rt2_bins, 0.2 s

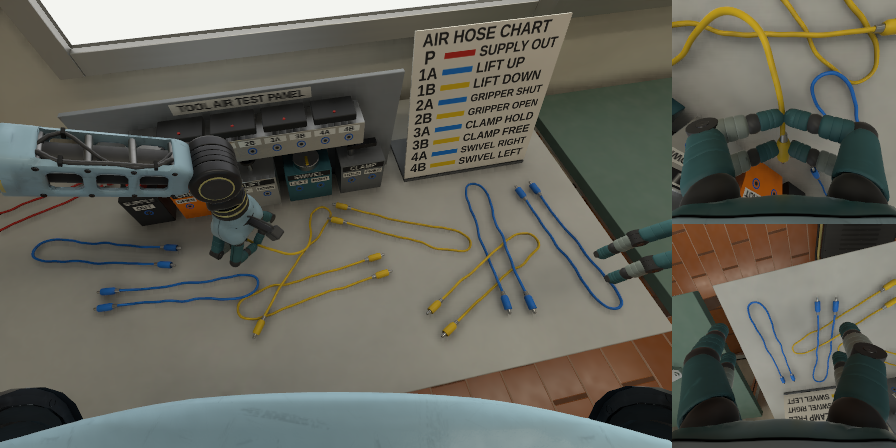R 302 -451 191, 0 0 -100, 0 100 0, 112, tips 19 -66 131, 19 66 131, -19 66 131, -19 -66 131. L 404 164 54, 0 1 -100, -88 48 0, 0, tips 19 7 108, 19 -8 107, -19 -12 107, -19 11 107. Base. Head 0 60. Camera 120 -1 615, 51 0 -86, 0 -100 0

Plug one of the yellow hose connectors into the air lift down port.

0 128 128 128 128 128 128 0 128 128 128 128 128 128 128 128 128 128 128 128 141 120 128 128 128 80 255 128 128 128 128 128 128 128 128 128 128 128 128 128 128 128 128 128
